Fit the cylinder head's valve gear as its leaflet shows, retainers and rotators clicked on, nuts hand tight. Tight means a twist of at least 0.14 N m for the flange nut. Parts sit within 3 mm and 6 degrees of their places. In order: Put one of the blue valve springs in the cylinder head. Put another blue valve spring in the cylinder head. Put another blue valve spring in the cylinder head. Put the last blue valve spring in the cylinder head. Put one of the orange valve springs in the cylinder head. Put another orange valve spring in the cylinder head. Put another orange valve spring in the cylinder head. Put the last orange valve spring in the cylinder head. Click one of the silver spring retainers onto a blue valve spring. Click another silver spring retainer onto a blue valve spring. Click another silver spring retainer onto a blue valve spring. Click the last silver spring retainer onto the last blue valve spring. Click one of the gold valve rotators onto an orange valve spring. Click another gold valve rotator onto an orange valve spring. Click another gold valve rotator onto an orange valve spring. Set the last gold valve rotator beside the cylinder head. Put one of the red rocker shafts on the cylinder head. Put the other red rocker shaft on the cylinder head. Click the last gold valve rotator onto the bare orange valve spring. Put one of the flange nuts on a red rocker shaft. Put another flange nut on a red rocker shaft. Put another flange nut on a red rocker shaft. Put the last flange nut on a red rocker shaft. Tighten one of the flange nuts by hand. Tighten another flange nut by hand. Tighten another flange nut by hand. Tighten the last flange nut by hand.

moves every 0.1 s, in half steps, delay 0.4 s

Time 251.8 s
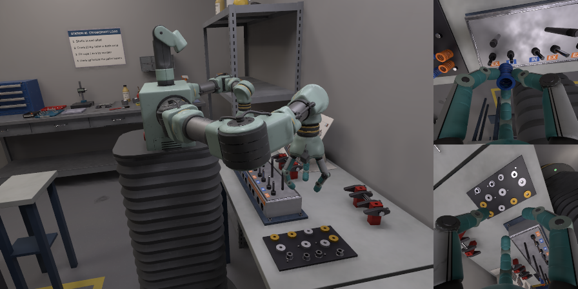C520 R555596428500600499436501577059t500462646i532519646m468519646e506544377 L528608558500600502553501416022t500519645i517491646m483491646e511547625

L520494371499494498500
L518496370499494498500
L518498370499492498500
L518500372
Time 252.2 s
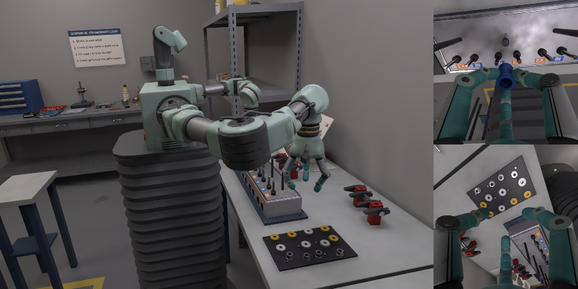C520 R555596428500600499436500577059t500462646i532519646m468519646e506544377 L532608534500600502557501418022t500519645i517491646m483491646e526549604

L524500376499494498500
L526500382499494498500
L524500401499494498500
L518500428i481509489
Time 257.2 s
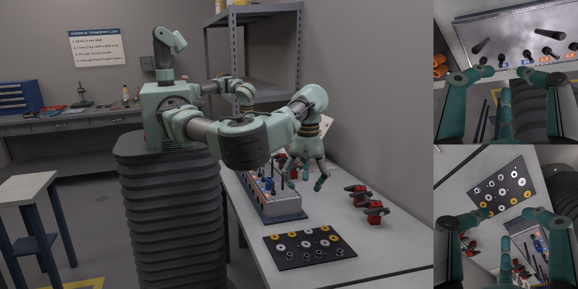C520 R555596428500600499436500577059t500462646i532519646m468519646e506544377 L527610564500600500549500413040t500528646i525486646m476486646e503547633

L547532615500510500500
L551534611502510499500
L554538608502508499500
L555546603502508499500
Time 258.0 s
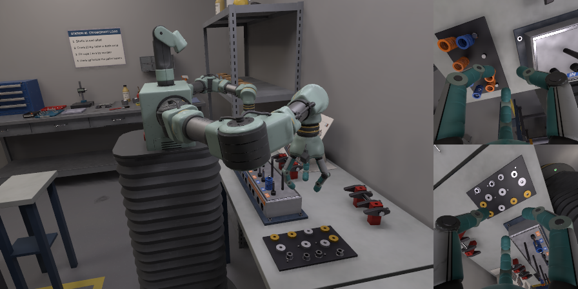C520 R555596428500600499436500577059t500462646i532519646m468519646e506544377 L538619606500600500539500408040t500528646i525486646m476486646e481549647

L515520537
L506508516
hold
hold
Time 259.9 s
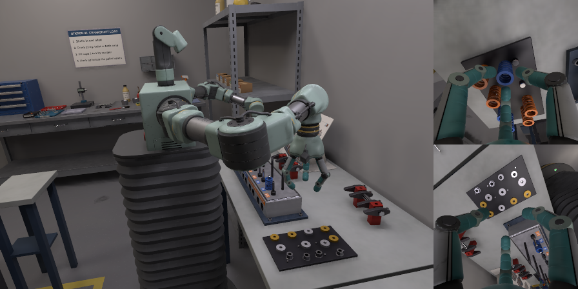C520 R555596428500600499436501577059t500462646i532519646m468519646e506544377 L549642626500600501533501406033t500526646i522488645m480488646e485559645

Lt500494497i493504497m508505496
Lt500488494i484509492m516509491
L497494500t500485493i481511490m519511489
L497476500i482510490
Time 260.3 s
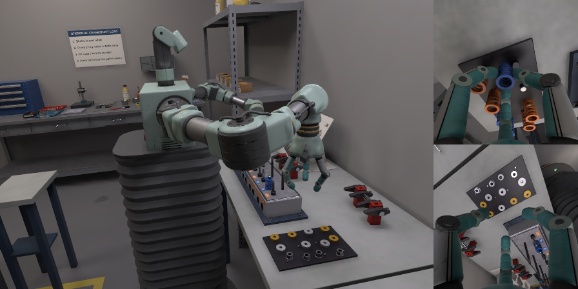C520 R555596428500600499436501577059t500462646i532519646m468519646e506544377 L549643626500600501533501406027t500521647i520489647m482489647e485559645

L497452497500498500500t500485493i481511489m519511489
L497420497500496500500
L494398490500492500500
L477398467500490500500m518511489
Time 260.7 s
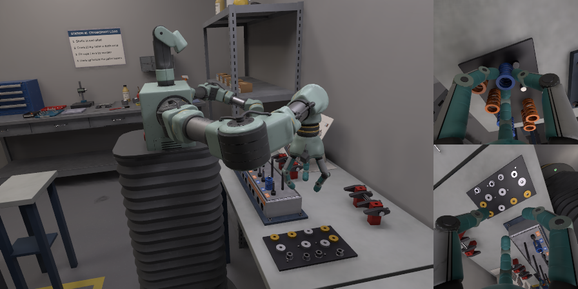C520 R555596428500600499436501577059t500462646i532519646m468519646e506544377 L549642626500600501533501406023t500519646i518490646m484490646e484559645

L459416435500490500500
L444436411500492500500
L439448402500492500500
L438454398498492501500
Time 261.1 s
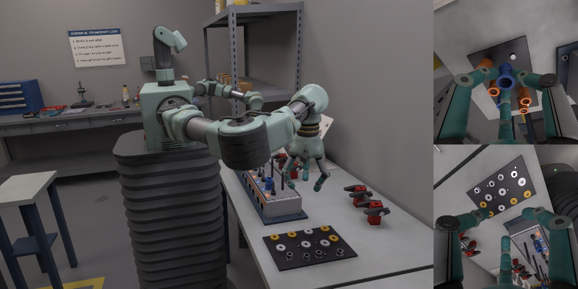C520 R555596428500600499436501577059t500462646i532519646m468519646e506544377 L548626624501600501537501407023t500519646i518490646m484490646e482552647

L439458397498492501500
L441462393498492501500
L444464390498492501500
L455468384498492501500
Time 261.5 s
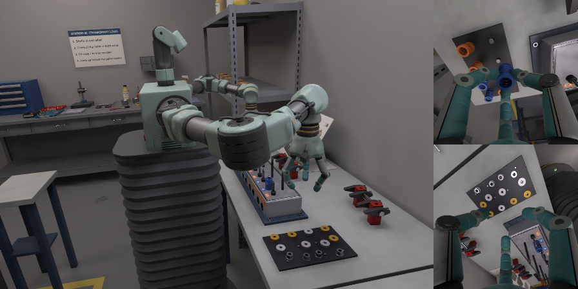C520 R555596428500600499436501577059t500462646i532519646m468519646e506544377 L538616607501600501542501409023t500519646i518490646m484490645e480548647

L469470380498490501500
L487480375500490500500e599490435
L500488375500490500500e608496417
L508494376500492500500
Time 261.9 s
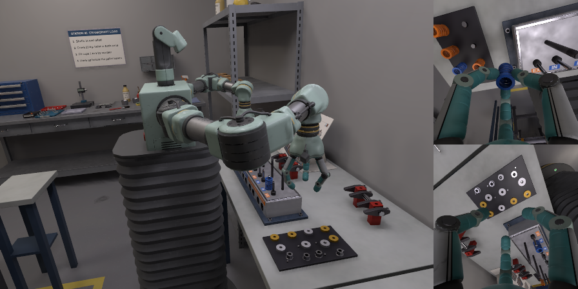C520 R555596428500600499436501577059t500462646i532519646m468519646e506544377 L528610587501600501547500411023t500519646i518490646m484490645e487546644

L511498376498492501500i482511489m517512490
L515498378498492501500
L518498375498492501500
L519498377499492498500
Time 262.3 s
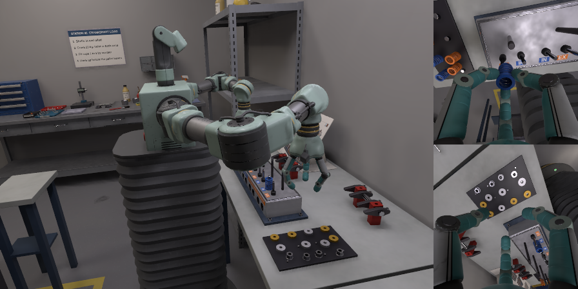C520 R555596428500600499436501577059t500462646i532519646m468519646e507544377 L528608565501600502552501414023t500519646i518490646m484490645e505545631

L518498375499492498500
L516498377499492498500
L515496378499490498500
L519498382499490498500
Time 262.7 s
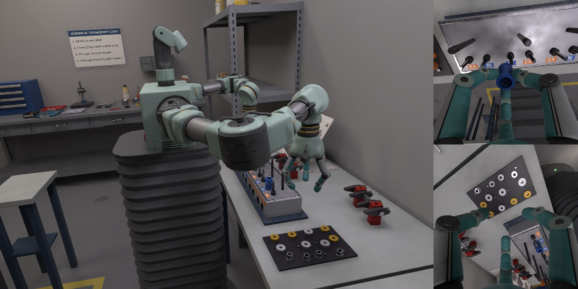C520 R555596428500600499436500577059t500462646i532519646m468519646e506544377 L531608542500600501556501417023t500519646i517490645m484490645e521547611

L522500390499492498500
L521502410500494500500
L516502435
L507500465499498498500i483513489
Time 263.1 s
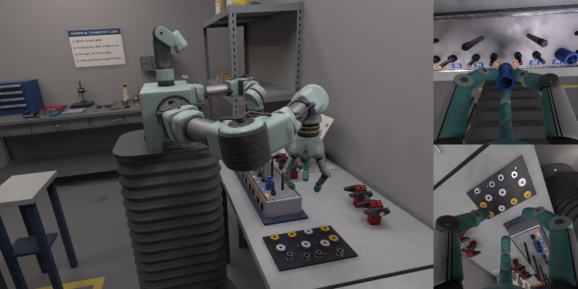C520 R555596428500600499436500577059t500462646i532519646m468519646e506544377 L535608520500600501561501420023t500519646i517490645m484490645e531548590

L503498487
hold
hold
hold
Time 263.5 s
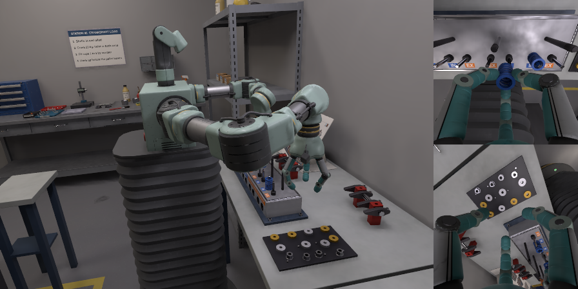C520 R555596427500600499436500577059t500462646i532519646m468519646e507544377 L539609506500600502563502422022t500519646i517490645m484490645e534548576

hold
hold
hold
hold
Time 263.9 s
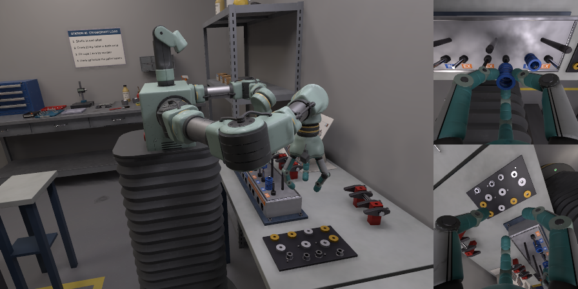C520 R555596428500600499436501577059t500462646i532519646m468519646e507544377 L539609506500600501563501422022t500519646i517490645m484491645e534548576

hold
L497516503
L496536501
L496560501e499554496
L496570501e497562497
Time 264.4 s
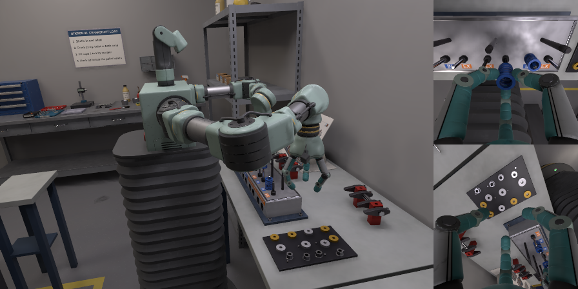C520 R555596428500600499436500577059t500462646i532519646m468519646e507544377 L539609506500600501563501422022t500519646i517490645m484491645e534548576

L497564503e497550497
L497550503t500488495i487510493m513509494
L497524500t500496498i496504498m504503498
L497508500t500501500i501500500m499500500
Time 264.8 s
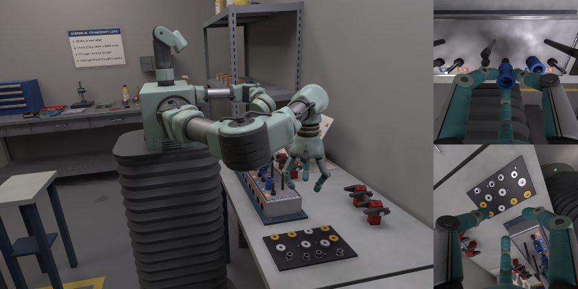C520 R555596428500600499436500577059t500462646i532519646m468519646e507543377 L539618505500600501563501422022t500519646i517490645m484491645e534555576

Lt500502500i502499500m498499500
Lt500503500i502498500m497498500
Lt500504500i503498500m497498500
Lt500506500i505497500m495497500
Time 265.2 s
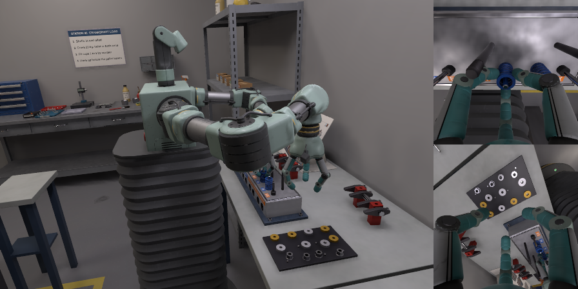C520 R555596428500600499436500577059t500462646i532519646m468519646e507544377 L539625505500600501563501422025t500521646i519490646m483490646e534560575

Li504498500
Lm496498500
L497478503i501499501
L497454505m499499501
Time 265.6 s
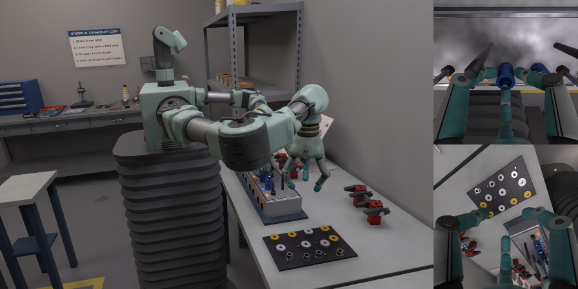C520 R555596428500600499436500577059t500462646i532519646m468519646e507544377 L539625505500600501563501422034t500526646i522487646m479488646e534560575

L494428521500498500500
L486418546500496500500
L478436579500492500500
L469466609500492500500
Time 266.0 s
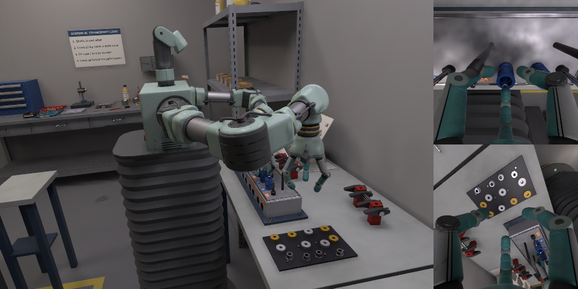C520 R555596428500600499436500577059t500462646i532519646m468519646e507544377 L539622505501600501563500422041t500528646i525486647m476486646e534557576

L466490628500490503500
L468498636500490503500e452508629
L471498637501490502500
L473498635500490500500
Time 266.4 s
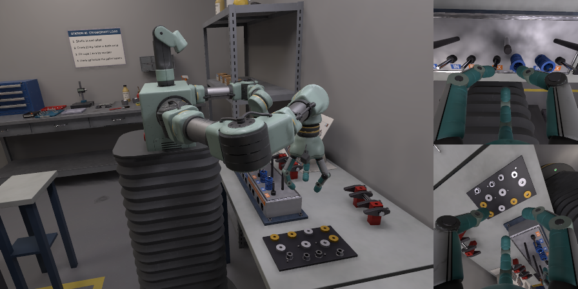C520 R555596427500600499436500577059t500462646i532519646m468519646e507544377 L536611517501600501566500425041t500528646i525485647m476485647e532550588

L474496631500490500500
L476496630500490500500
L477498631501490502500
L477500634503490500500
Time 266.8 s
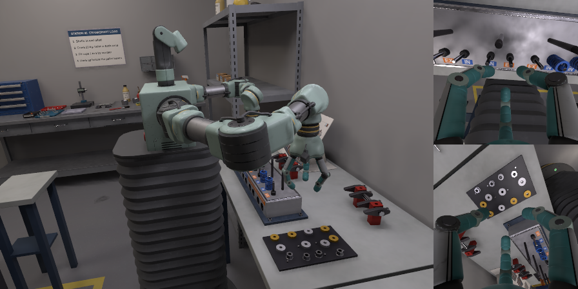C520 R555596428500600499436500577059t500462646i532519646m468519646e506544377 L531610541500600500570500429041t500528646i525485647m476485647e522550611

L480502637501490502500
L483506635500490500500
L483514635500490500500
L483524632502490499500
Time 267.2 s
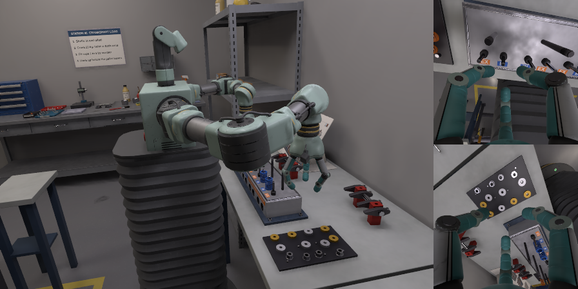C520 R555596428500600499436500577059t500462646i532519646m468519646e506544377 L527610565500600500575500433041t500528646i525485647m476485647e504549632

L481532633502488499500
L483538632502488499500
L483544629501490502500
L482550625501490502500
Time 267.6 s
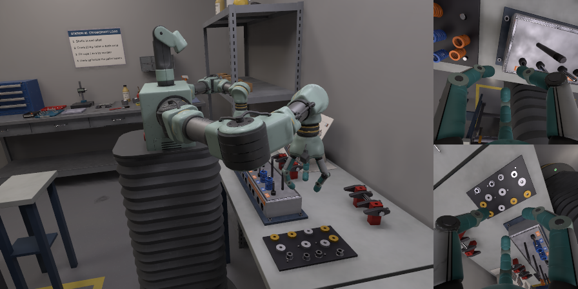C520 R555596428500600499436500577059t500462646i532519646m468519646e506544377 L524613589500600500579500438041t500528646i525485647m476485647e482549646

L485556619500490500500
L487560615502490499500
L489552596502492499500
L492538572502494499500
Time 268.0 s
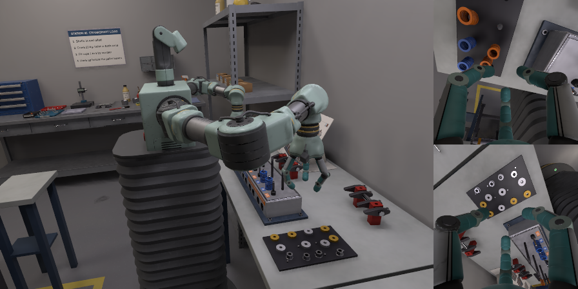C520 R555596428500600499436501577059t500462646i532519646m468519646e506544377 L521621612499600500583501444041t500528646i525485647m476485647e464552653

L495520541
hold
hold
hold
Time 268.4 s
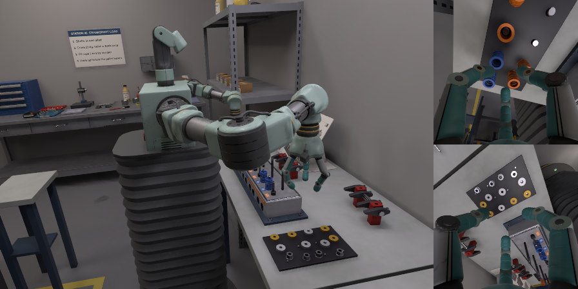C520 R555596428500600499436501577059t500462646i532519646m468519646e507544377 L519631631499600500586501448041t500528646i525485647m476485647e454554654

hold
hold
L499496498
hold
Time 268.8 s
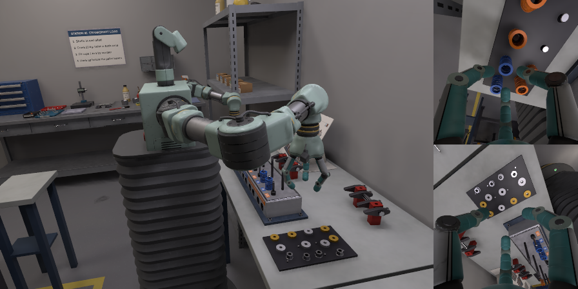C520 R555596428500600499436501577059t500462646i532519646m468519646e507544377 L519632633500600501586501449041t500528646i525485647m476485647e454555654

hold
L499514498t500499500i499501500m500501500
L497534500
L494552500
L494554500t500496500i496502500m504502500
L496540498t500496500i495503500m505503500
L497520500t500496500m505503500
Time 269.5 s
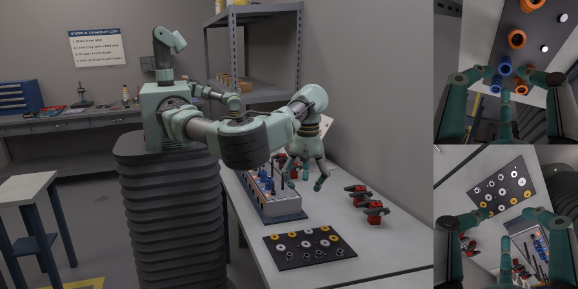C520 R555596428500600499436501577059t500462646i532519646m468519646e507544377 L519633633500600501586500449040t500528646i524486647m476486647e454555654

Lt500496500i495503500m505503500
Lt500496501m504502500
Lt500498499i496503498m504502498
Lt500492496i489507494m511506494
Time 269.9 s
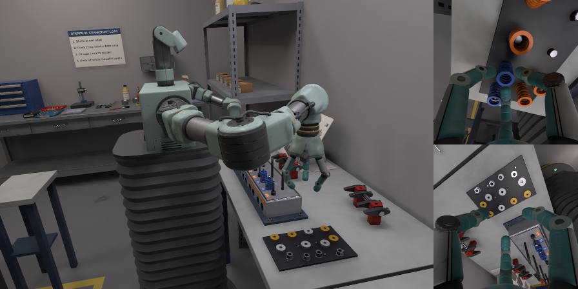C520 R555596428500600499436501577059t500462646i532519646m468519646e507544377 L518642633500600500586501449032t500524646i520488647m479488647e456558654

Lt500489494i485509491m515509491
L499494498t500490495i487507493m513507493
L497474500500502500500i486507493m513508493
L497448500500504500500t500489495i485507492m515509492
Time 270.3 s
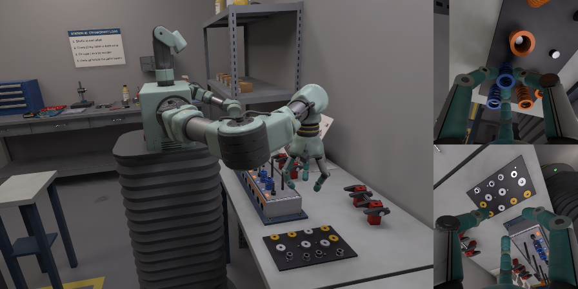C520 R555596428500600499436501577059t500462646i532519646m468519646e507544377 L518642633500600501586500449025t500522647i518490647m482490647e456558654

L499412496500508500500i484508492m516509492
L499392483500510500500t500488495m516509491
L503398448500512500500t500487494i483509491m517510490e514468501
L506422411500512500500t500485493i480510489m520511488
